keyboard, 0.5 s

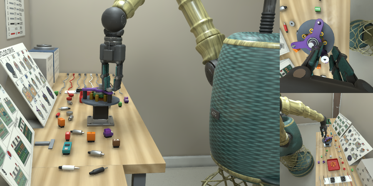R -92 221 1033, -1 100 0, 97 1 -26, 29. Camera 375, 1 23 97, 100 -5 0

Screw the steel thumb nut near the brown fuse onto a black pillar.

> r1 s16 x1
